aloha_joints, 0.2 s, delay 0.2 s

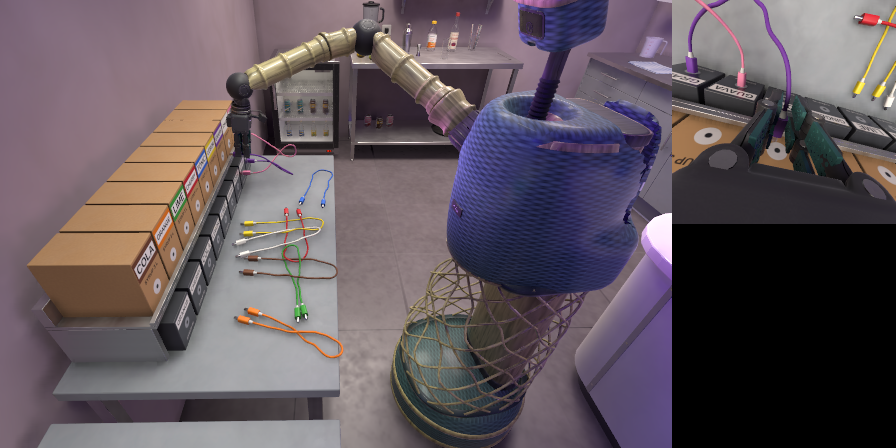R joints 133 49 36 87 -64 -70 30, 824 -460 1045, 10 -1 -99, 14 99 0, 15. Torso joints 615. Base. Camera 675 780 1637, -12 -78 -61, -99 15 1
[2.318, 0.850, 0.636, 1.522, -1.124, -1.213, 0.529, 0.13, 0.615, 0.000, 0.000, 0.000]

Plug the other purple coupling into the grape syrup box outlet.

[2.294, 0.823, 0.644, 1.488, -1.107, -1.207, 0.521, 0.00, 0.615, 0.000, 0.000, 0.000]
